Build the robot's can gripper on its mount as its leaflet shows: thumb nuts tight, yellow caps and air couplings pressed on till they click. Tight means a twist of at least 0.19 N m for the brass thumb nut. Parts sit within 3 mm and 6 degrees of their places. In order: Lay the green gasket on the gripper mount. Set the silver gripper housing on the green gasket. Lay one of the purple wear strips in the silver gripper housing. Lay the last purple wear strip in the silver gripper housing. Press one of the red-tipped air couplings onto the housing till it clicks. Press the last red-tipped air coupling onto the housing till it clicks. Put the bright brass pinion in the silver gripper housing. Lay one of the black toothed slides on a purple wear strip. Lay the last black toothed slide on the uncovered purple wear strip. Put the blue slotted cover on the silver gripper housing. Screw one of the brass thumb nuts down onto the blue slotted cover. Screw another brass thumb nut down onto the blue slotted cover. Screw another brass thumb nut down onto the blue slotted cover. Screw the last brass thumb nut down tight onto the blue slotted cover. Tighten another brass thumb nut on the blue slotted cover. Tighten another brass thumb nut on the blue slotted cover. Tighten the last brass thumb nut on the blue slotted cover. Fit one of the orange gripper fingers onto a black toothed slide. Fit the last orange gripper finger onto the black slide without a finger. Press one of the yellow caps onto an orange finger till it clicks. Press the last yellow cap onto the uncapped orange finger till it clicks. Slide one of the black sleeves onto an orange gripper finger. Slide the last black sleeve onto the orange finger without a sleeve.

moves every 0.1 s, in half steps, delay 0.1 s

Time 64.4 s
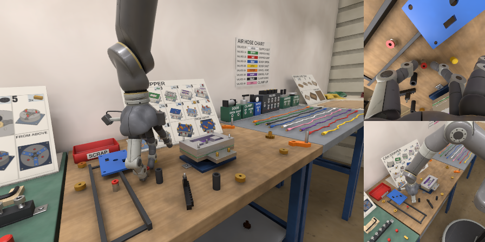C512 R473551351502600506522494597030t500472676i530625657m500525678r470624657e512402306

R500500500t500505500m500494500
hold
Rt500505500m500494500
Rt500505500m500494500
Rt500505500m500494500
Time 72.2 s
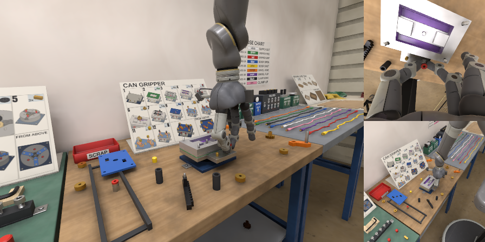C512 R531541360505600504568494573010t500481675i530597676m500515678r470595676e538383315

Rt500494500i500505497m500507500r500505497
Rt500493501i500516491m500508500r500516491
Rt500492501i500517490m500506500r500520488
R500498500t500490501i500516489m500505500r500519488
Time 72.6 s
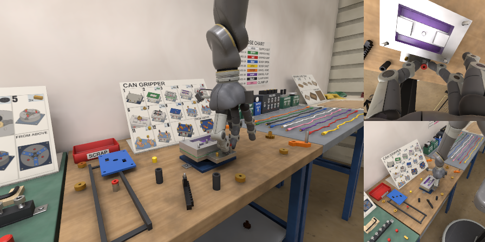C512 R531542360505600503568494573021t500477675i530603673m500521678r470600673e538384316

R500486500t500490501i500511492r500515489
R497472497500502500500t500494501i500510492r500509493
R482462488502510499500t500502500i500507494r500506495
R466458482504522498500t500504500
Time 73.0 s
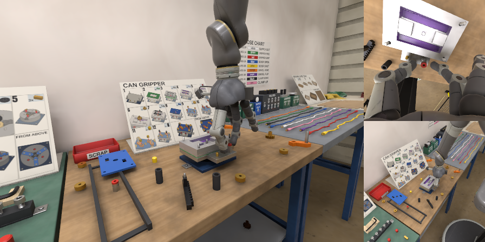C512 R531538360504600503568494573035t500468676i530620661m500525678r470621660e539382313

R441466473503534497500t500504500r500502498e468490435
R420474467505546496500t500503500i500503497e454502433
R406484464506556498500i500504496e440516426
R395492465506560499500r500501500e431528425
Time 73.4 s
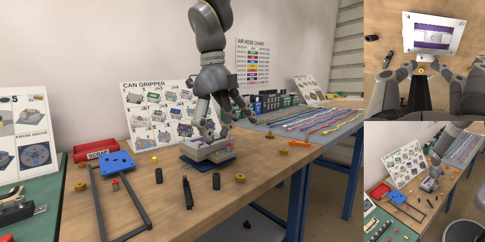C512 R516530354508600505587491548031t500472676i530621660m500526678r470624657e529380296

R388500468508564499500e427542427
R385506471508566499500i500503497
R384510469511568500500
R383512470512568502500
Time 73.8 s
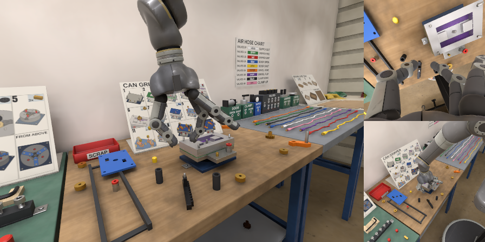C512 R495530348511599506599489506030t500472676i530621660m500526678r470625656e517388284

R382520468512568502500
R385530471512566502500i500503497
R401538473512558502500
R422542477510546502500
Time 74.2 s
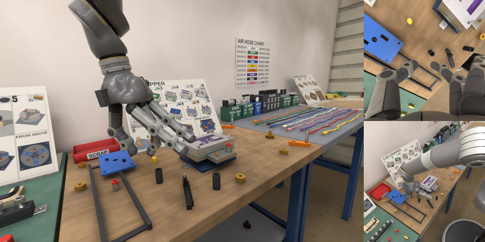C512 R469534341515599508589490455030t500472676i530620661m500526678r470625657e502406269

R448538485506532504500i500503497
R469528494503518503500
R487514499502508504500i500503497
R496502502501502502500i500506494
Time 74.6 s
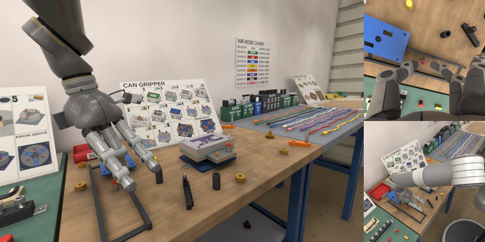C512 R456542337517598509574494433030t500472676i530619662m500526678r470625657e495420264

R500498500
hold
hold
R501508502i500506495
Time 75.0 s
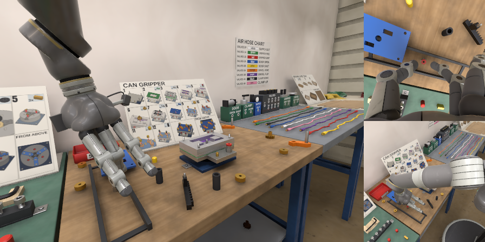C512 R456543337516598509573494432030t500472676i530619662m500526678r470625657e495421264

R500518500
R499528498i500504497
R499532498i500502498
R502528499
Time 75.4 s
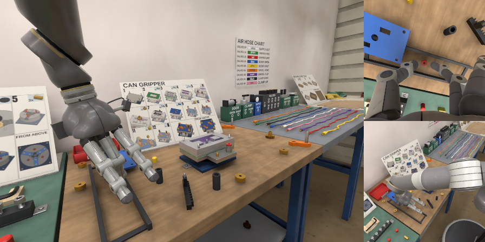C512 R455547337516598509573494432030t500472676i530623658m500526678r470625657e494423265

R503520501
R500510500i500501499
R501506497
hold
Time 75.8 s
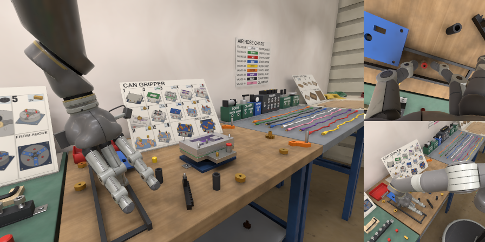C512 R455551337516598509573494432030t500472676i530624657m500526678r470625657e493426265

hold
R500500500
hold
Rt500502500m500498500
Rt500505500m500496500
Rm500496500
Rt500505500m500496500
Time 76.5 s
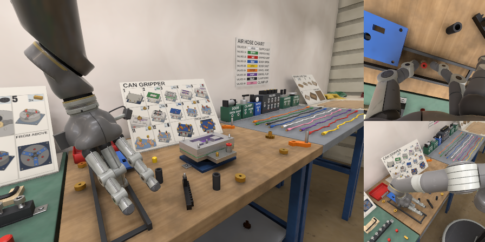C512 R456551337516598509573494432025t500475676i530625657m500523678r470625657e493426265

Rt500505500m500496500
Rt500505500m500496500
Rt500505500m500496500
Rt500505500m500496500
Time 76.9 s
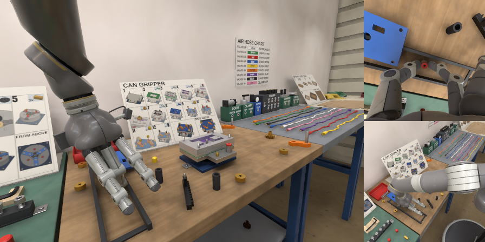C512 R456551337516598509573494432015t500480676i530625657m500519678r470625657e493426265

Rt500505500m500495500
Rt500505498i500498501m500492497r500499501
Rt500511495i500493506m500482492r500496504
Rt500517491i500493506m500472486r500492507
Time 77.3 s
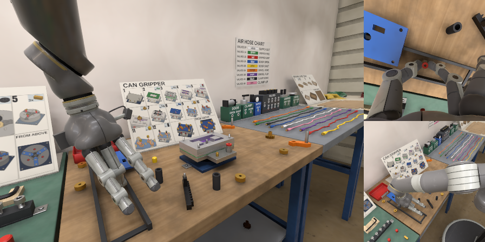C512 R456551337516598509573494432011t500483676i530623658m500517678r470624657e493426265

Rt500517492i500492506r500491507
Rt500517493i500492506m500472487r500492507
Ri500492506r500492506
Ri500492505r500492505
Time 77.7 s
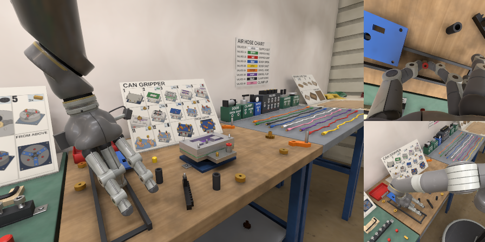C512 R456551337516598509573494432008t500485675i530614666m500516677r470614666e493426265

Ri500492505r500492505
Rt500517492i500492505r500494504
Ri500492505r500493504
Ri500492504
